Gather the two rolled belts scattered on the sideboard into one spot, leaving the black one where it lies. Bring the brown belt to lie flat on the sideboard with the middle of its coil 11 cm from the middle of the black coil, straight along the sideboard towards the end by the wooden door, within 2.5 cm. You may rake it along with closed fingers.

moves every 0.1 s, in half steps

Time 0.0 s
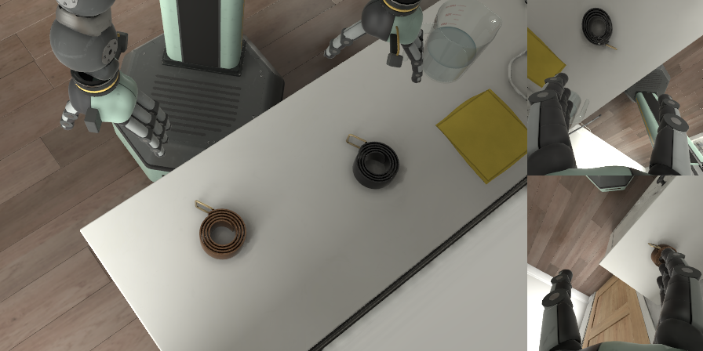C567 R456710357500600500599500487126t500425645i523574647m500574647r477574647e402625404 L561712396500600500401500513126t500576645i523426647m500426647r477426647e608619448

R497498503 L498498504
R501502499499498499500t500503500i500496500m500496500r500496500
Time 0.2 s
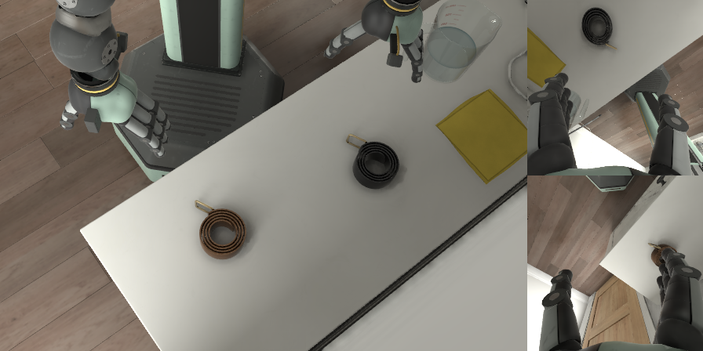C567 R456710356500600500599500487126t500425645i523574647m500574647r477574647e402625404 L561712396500600500401500513126t500576645i523426647m500426647r477426647e608619448

R505510490496494496500t500505500i500495500m500495500r500495500e503502500 L499498501
R509520481489486491500e496498501 L499498501
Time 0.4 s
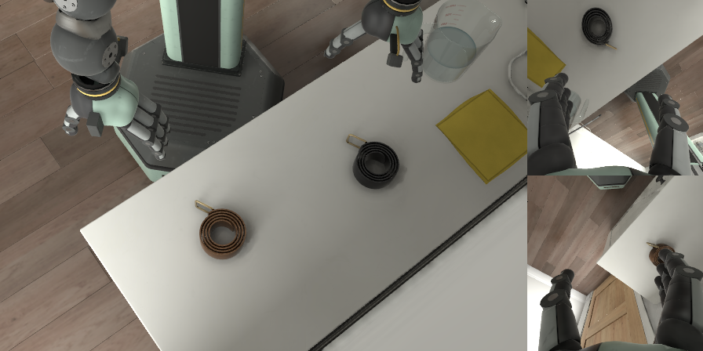C567 R457712355502600498600498491123t500428645i523569647m500569647r477569647e402625404 L561712396500600500401500513126t500576645i523426647m500426647r477426647e608619448

R515528472482478486500t500504500i500496500m500496500r500496500
R517534465479474484500t500503500i500496500m500496500r500496500
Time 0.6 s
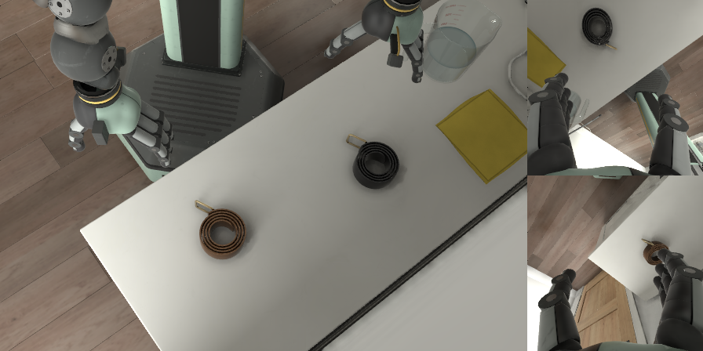C567 R459715351508599492600492500119t500430645i523567647m500567647r477567647e400625405 L561712396500600500401500513126t500576645i523426647m500426647r477426647e608619448

R519540461481472482500t500503500i500496500m500496500r500496500
R520542457478472482500t500503500i500496500m500496500r500496500
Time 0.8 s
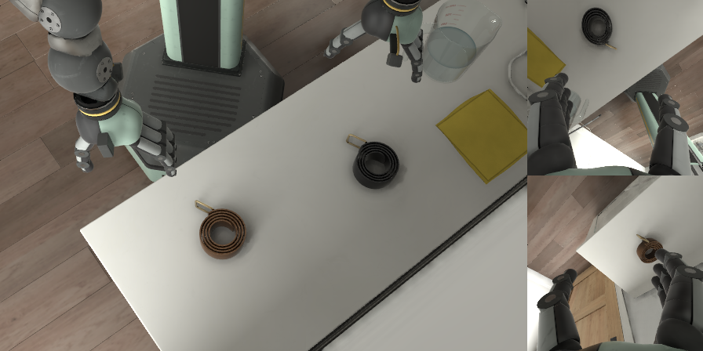C567 R462720346515598486598486511115t500432645i523564647m500564647r477564647e397629404 L560712396500600500401500513126t500576645i523426647m500426647r477426647e608619448

R525542456478472482500t500503500i500496500m500496500r500496500
R523540457478472482500t500503500i500496500m500496500r500496500
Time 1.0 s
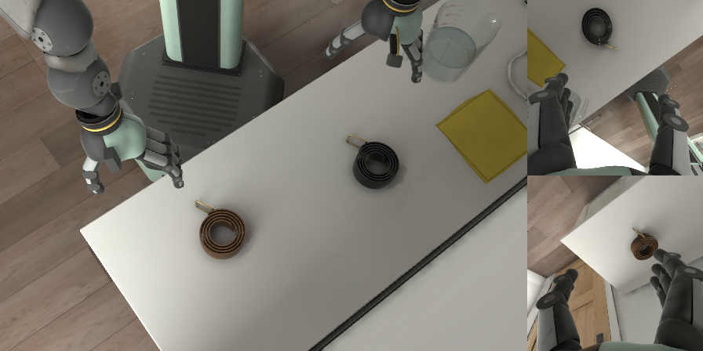C567 R465725341523595481596481523110t500434646i523562647m500562647r477562647e395633404 L561712396500600500401500513126t500576645i523426647m500426647r477426647e608619448

R523540457478472482500t500503499i500496499m500496499r500496499
R522542458478472482500t500503499i500496499m500496499r500496499
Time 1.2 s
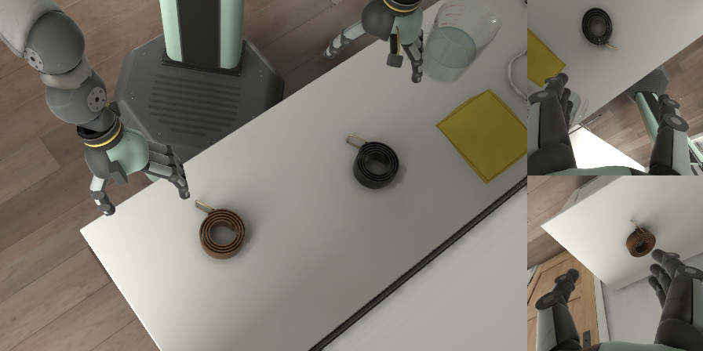C567 R468729336532592477591477534106t500436645i523559647m500559647r477559647e393638403 L561712396500600500401500513126t500576645i523426647m500426647r477426647e608619448

R520540457478472482500t500503500i500496500m500496500r500496500
R520542454480472481500t500504500i500495500m500495500r500495500
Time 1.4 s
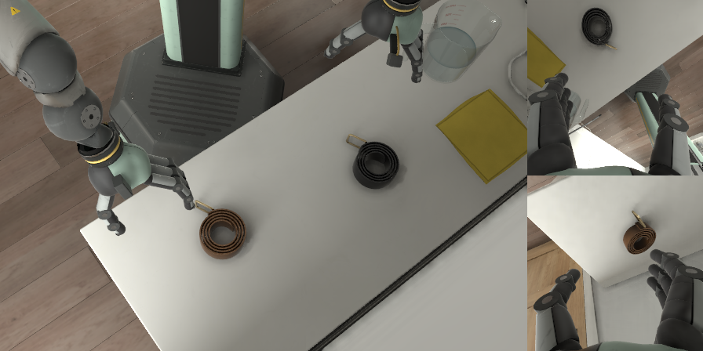C567 R470734331540588474585475546102t500437645i523557647m500557647r477557646e393643403 L561712396500600500401500513126t500576645i523426647m500426647r477426647e608619448

R523542454480472481500t500504500i500494500m500494500r500494500
R522540458478472482500t500505500
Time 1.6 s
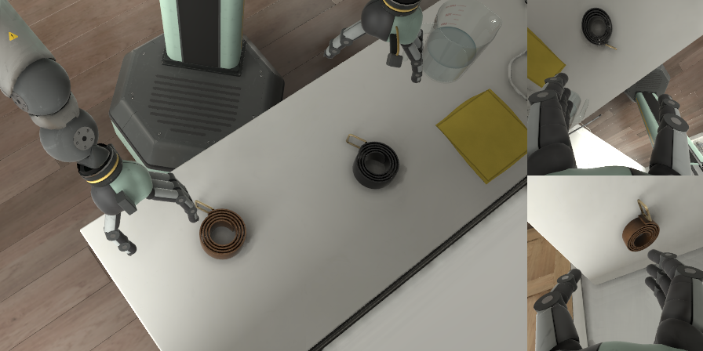C567 R473738326549583472578473556096t500440645i523553646m500553646r477553646e393649402 L561712396500600500401500513126t500576645i523426647m500426647r477426647e608619448

R520536463478472482500t500504500i500495500m500495500r500495500
R517530468482478484500t500504500i500494500m500494500r500494500
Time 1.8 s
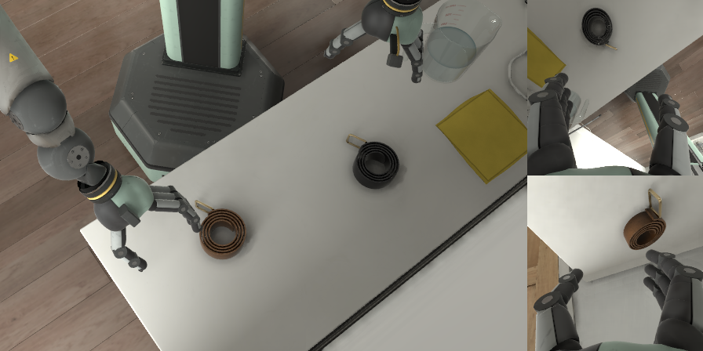C567 R476742322557577472570472566092t500442645i523551646m500551646r477551646e395655402 L561712396500600500401500513126t500576645i523426647m500426647r477426647e608619448

R512522478488484490500t500504500
R506512486492492494500t500505500i500495500m500495500r500495500
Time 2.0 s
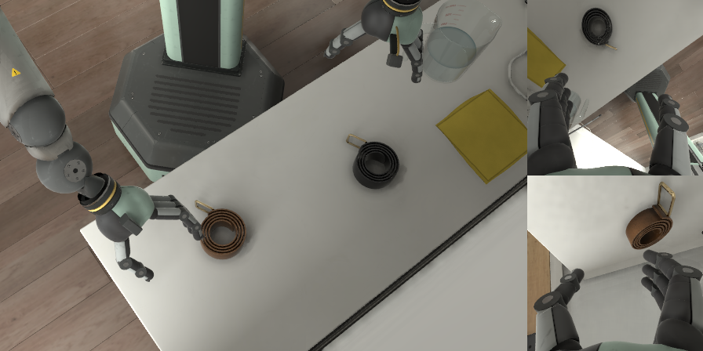C567 R477744319560575472566473570086t500444645i523548646m500548646r477548646e397659402 L561712396500600500401500513126t500576645i523426647m500426647r477426647e609619448

Rt500505500i500495500m500495500r500495500
Rt500505500i500495500m500495500r500495500
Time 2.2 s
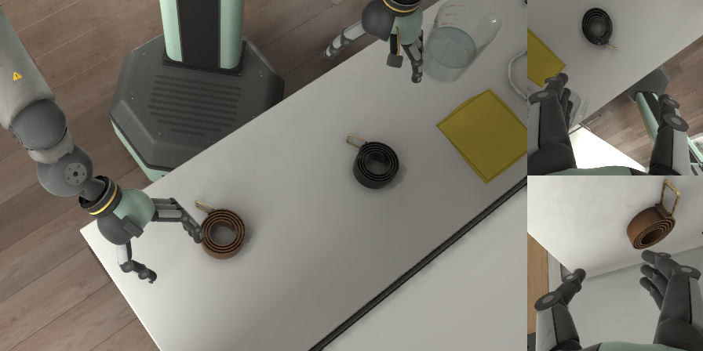C567 R477745319561574471566473570081t500446645i523545646m500545646r477545646e398660402 L561712396500600500401500513126t500576645i523426647m500426647r477426647e609619448

Rt500505500i500495500m500495500r500495500
R497498503500500500500t500506500i500495500m500495500r500495500
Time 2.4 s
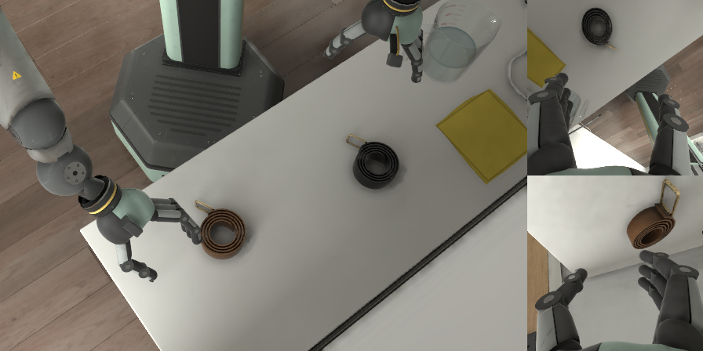C567 R477745319561574471566473570076t500449645i523542646m500542646r477542646e398660402 L561712396500600500401500513126t500576645i523426647m500426647r477426647e609619448

Rt500506500i500495500m500495500r500495500
Rt500505500i500495500m500495500r500495500
